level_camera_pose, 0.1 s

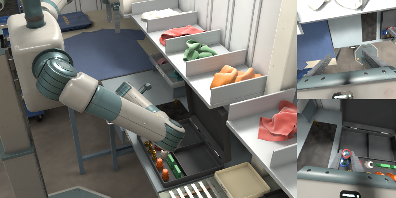R 23 1097 1351, 54 82 20, 35 -1 -94, 34. L -193 775 1738, 0 100 0, 35 0 -94, 128. Base. Camera 1191, -1 58 82, 100 2 0
R506774588554582520535499406034 L452694684500600500535500406128 B500500500

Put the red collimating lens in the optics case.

R506774606554582520535500406026
